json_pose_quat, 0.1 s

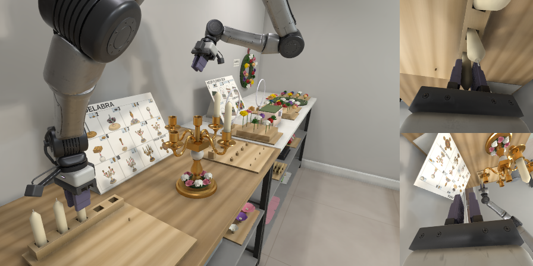R 222 -255 390, 28 49 -82, -86 50 0, 15. L 405 307 88, 0 0 -100, 95 -32 0, 20. Base. Camera 0 749 473, 19 -92 -34, -98 -21 2
{"right": {"position": [0.222, -0.255, 0.390], "rotation": [0.258, -0.476, 0.827, 0.150], "gripper": 0.015}, "left": {"position": [0.405, 0.307, 0.088], "rotation": [0.001, 0.814, 0.581, 0.001], "gripper": 0.020}, "base": [0.000, 0.000, 0.000]}

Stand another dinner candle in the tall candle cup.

{"left": {"position": [0.405, 0.307, 0.111], "gripper": 0.015}, "base": [0.000, 0.000, -0.001]}
